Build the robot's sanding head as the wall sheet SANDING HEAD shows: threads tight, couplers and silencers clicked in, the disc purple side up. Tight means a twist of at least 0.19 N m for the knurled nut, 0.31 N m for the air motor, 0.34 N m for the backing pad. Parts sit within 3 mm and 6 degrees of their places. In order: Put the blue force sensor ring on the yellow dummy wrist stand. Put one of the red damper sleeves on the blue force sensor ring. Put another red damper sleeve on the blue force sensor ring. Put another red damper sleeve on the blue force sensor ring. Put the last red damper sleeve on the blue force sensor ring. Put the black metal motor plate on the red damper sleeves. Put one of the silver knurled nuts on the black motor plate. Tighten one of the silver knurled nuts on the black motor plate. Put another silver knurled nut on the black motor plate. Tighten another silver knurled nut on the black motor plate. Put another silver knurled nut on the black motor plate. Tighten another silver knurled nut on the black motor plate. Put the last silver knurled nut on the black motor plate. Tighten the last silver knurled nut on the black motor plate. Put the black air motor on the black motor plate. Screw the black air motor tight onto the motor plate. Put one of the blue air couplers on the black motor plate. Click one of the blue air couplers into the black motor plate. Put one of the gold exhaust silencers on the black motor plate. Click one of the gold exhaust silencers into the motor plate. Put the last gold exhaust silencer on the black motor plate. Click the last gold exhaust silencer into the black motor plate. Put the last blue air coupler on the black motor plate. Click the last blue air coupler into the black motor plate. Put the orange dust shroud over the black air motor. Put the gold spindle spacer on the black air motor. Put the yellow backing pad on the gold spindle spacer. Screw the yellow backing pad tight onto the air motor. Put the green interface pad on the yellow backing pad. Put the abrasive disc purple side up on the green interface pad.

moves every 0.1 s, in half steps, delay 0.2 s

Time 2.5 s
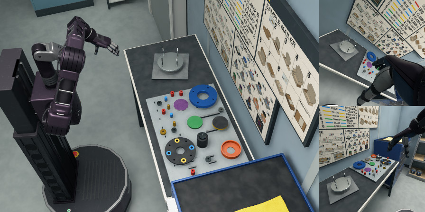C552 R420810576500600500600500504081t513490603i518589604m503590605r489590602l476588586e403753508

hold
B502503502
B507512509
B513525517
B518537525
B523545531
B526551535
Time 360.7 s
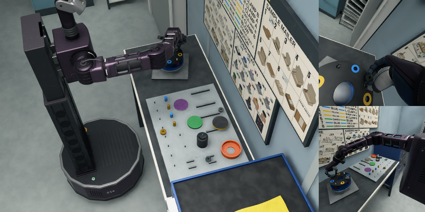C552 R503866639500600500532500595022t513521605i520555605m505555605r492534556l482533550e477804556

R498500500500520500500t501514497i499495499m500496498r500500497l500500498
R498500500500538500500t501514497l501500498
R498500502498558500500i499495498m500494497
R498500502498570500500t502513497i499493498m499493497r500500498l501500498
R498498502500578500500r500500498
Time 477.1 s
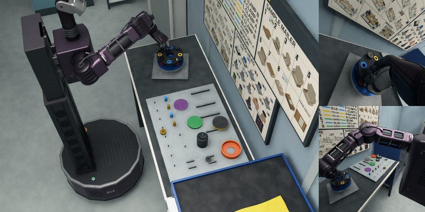C552 R483867640500600500589500454021t513522605i520555606m506555605r492535547l482535543e458791592

Ri500507499r500498503l500499503
Rt500497500i500504500r500499505l500499502
Rl501498503
R500500500500486500500t500501500r500500502e509500489
R500500500500468500500r500500502l501499502e522504474
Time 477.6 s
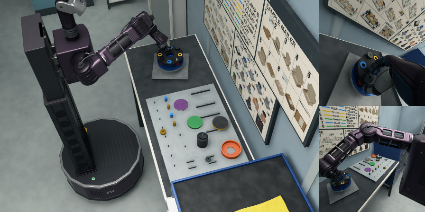C552 R482867640500600500589500454035t513515604i520563605m506562605r492534552l482534546e459791591

R498500500500444500500e540510451
R498500500500424500500r500500502l500500501e554522430
R498500502502412500500l500500501e559538417
R498500502502410500500e553544412
R498500502502408500500e541528417
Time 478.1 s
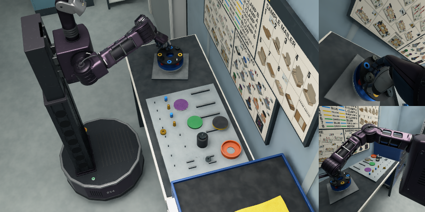C552 R483867640500600500599500488034t513516604i520563605m506563605r492534554l483532548e466793582

R498500502500408500500l500501501e528506428
R496498502500408500500
R498498500500410500500
R498500500500412502500
R498500500500414502500
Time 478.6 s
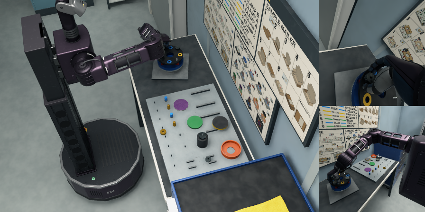C552 R483867641500600499572500569034t513516604i520563605m506563605r492534555l482533550e476798561

R498498502502422502500
R500498502502438500500
R500496504502460500500
R498498502502480500500
hold
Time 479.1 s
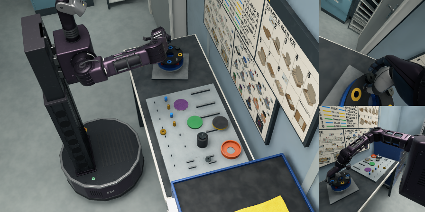C552 R483867641500600499519501598034t513516604i520563605m506563605r492534555l482533550e477796557

hold
hold
Rt500504500i500495500m500495500
hold
Rt500504500i500494500m500495500
Rt500504500i500494500m500495500
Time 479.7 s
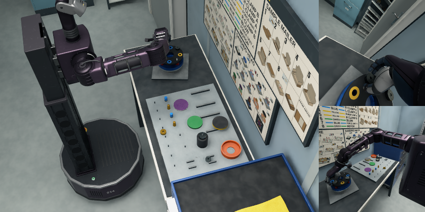C552 R483867641500600500510500599030t513518604i520560606m506560605r492534555l482533550e477798556

Ri500494500m500495500
Rt500504500i500494500m500495500
Rt500499500i500494500m499500500
Rt500504499i499497499m500497499
Rt501511497i498495498m500494497r500500499l500500498
